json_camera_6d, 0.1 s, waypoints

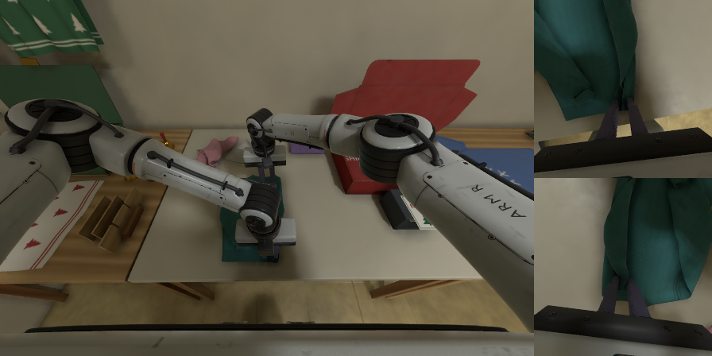R 5 23 664, 8 64 76, -100 4 7, 20. L 9 213 507, 8 64 76, 100 -4 -7, 21. Base. Head 0 50. Camera 548, 0 -64 -77
{"right": {"position": [0.005, 0.023, 0.664], "rotation": [-0.009, 0.765, -0.644, -0.997, 0.045, 0.067], "gripper": 0.020}, "left": {"position": [0.009, 0.213, 0.507], "rotation": [0.009, -0.764, 0.645, 0.997, -0.043, -0.065], "gripper": 0.021}, "base": [0.000, 0.000, 0.000], "head": [-0.001, 0.871]}

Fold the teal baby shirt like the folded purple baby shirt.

{"right": {"position": [-0.009, 0.024, 0.662], "rotation": [-0.008, 0.764, -0.645, -1.000, 0.000, 0.012], "gripper": 0.025}, "left": {"position": [-0.007, 0.213, 0.507], "rotation": [0.009, -0.764, 0.646, 1.000, -0.002, -0.015], "gripper": 0.025}, "base": [0.000, 0.000, 0.000], "head": [-0.002, 0.870]}
